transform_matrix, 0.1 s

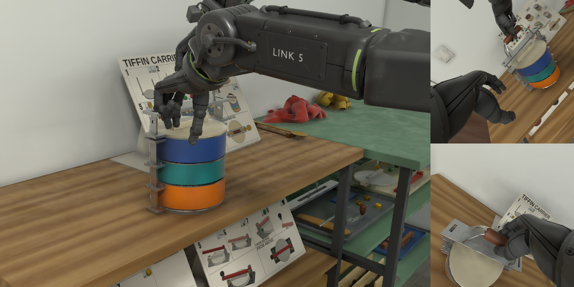R 603 33 247, -1 6 -100, 78 -62 -4, 9, tips 12 28 104, 20 49 106, 5 50 104, -8 34 54, -18 33 49. L 557 248 214, 15 -13 -98, -74 65 -19, 46, tips 13 -10 105, 20 -69 105, 6 -69 105, -8 -34 56, -18 -33 50. Base. Camera 366 941 414, 19 -94 -29, -98 -21 3
right matrix: 0.620 0.785 -0.006 0.603 0.784 -0.618 0.056 0.033 0.040 -0.039 -0.998 0.247; gripper: 0.009; thumb: 0.012 0.028 0.104; index: 0.020 0.049 0.106; middle: 0.005 0.050 0.104; ring: -0.008 0.034 0.054; little: -0.018 0.033 0.049
left matrix: -0.662 -0.735 0.146 0.557 -0.750 0.650 -0.127 0.248 -0.001 -0.193 -0.981 0.214; gripper: 0.046; thumb: 0.013 -0.010 0.105; index: 0.020 -0.069 0.105; middle: 0.006 -0.069 0.105; ring: -0.008 -0.034 0.056; little: -0.018 -0.033 0.050
base: 0.000 0.000 0.000

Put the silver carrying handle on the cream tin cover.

right matrix: 0.620 0.785 -0.006 0.602 0.784 -0.619 0.056 0.033 0.040 -0.039 -0.998 0.244; gripper: 0.006; thumb: 0.013 0.030 0.104; index: 0.020 0.048 0.105
left matrix: -0.662 -0.735 0.146 0.557 -0.750 0.650 -0.127 0.247 -0.002 -0.193 -0.981 0.214; little: -0.017 -0.033 0.050
